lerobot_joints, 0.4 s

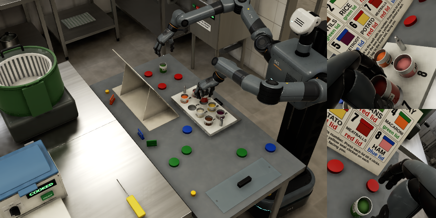R joints 47 118 -60 96 121 -42 -12, 497 -605 143, 0 0 -100, 100 0 0, 70, tips 17 3 124, 28 90 124, 6 90 125, -13 40 67. L joints 103 17 -84 88 -114 68 -101, 445 -221 73, 1 -1 -100, -93 37 -1, 37, tips 17 -20 123, 26 -74 125, 6 -74 124, -14 -43 56. Torso joints 584. Base. Camera 1240 1019 1349, -29 -67 -68, -90 43 -3
{"right_j1.pos": 47.1, "right_j2.pos": 118.4, "right_j3.pos": -60.1, "right_j4.pos": 95.6, "right_j5.pos": 121.1, "right_j6.pos": -42.4, "right_j7.pos": -11.6, "right_grip.pos": 73, "right_thumb_x.pos": 17.0, "right_thumb_y.pos": 3.3, "right_thumb_z.pos": 123.8, "right_index_x.pos": 27.5, "right_index_y.pos": 90.1, "right_index_z.pos": 124.3, "right_middle_x.pos": 5.6, "right_middle_y.pos": 89.9, "right_middle_z.pos": 124.6, "right_ring_x.pos": -13.1, "right_ring_y.pos": 40.3, "right_ring_z.pos": 66.7, "left_j1.pos": 103.4, "left_j2.pos": 16.8, "left_j3.pos": -83.6, "left_j4.pos": 87.6, "left_j5.pos": -114.1, "left_j6.pos": 68.1, "left_j7.pos": -101.4, "left_grip.pos": 39, "left_thumb_x.pos": 17.2, "left_thumb_y.pos": -19.9, "left_thumb_z.pos": 123.3, "left_index_x.pos": 26.0, "left_index_y.pos": -74.1, "left_index_z.pos": 124.9, "left_middle_x.pos": 5.6, "left_middle_y.pos": -73.6, "left_middle_z.pos": 124.4, "left_ring_x.pos": -13.6, "left_ring_y.pos": -42.8, "left_ring_z.pos": 56.2, "t1.pos": 583.6, "forward.pos": 0.0, "left.pos": 0.0, "turn_left.pos": 0.0}

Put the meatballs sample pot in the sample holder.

{"right_j1.pos": 47.1, "right_j2.pos": 118.4, "right_j3.pos": -60.1, "right_j4.pos": 95.6, "right_j5.pos": 121.1, "right_j6.pos": -42.4, "right_j7.pos": -11.6, "right_grip.pos": 73, "right_thumb_x.pos": 17.1, "right_thumb_y.pos": 3.1, "right_thumb_z.pos": 123.8, "right_index_x.pos": 27.6, "right_index_y.pos": 90.1, "right_index_z.pos": 124.3, "right_middle_x.pos": 5.6, "right_middle_y.pos": 90.1, "right_middle_z.pos": 124.6, "right_ring_x.pos": -13.1, "right_ring_y.pos": 40.3, "right_ring_z.pos": 67.5, "left_j1.pos": 103.1, "left_j2.pos": 16.4, "left_j3.pos": -83.8, "left_j4.pos": 87.2, "left_j5.pos": -114.4, "left_j6.pos": 67.8, "left_j7.pos": -101.3, "left_grip.pos": 23, "left_thumb_x.pos": 18.8, "left_thumb_y.pos": -34.8, "left_thumb_z.pos": 120.3, "left_index_x.pos": 25.0, "left_index_y.pos": -66.7, "left_index_z.pos": 123.3, "left_middle_x.pos": 5.6, "left_middle_y.pos": -67.4, "left_middle_z.pos": 123.1, "left_ring_x.pos": -13.4, "left_ring_y.pos": -42.3, "left_ring_z.pos": 56.5, "t1.pos": 583.6, "forward.pos": -0.1, "left.pos": 0.0, "turn_left.pos": 0.0}
